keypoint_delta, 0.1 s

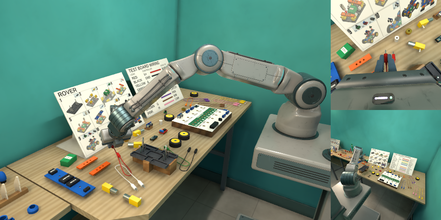R -204 535 927, -30 77 56, 88 -1 47, 10. Base. Camera 609, 1 38 93, 100 -2 0

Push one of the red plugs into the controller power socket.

R504444492516509495498509485 B500500500
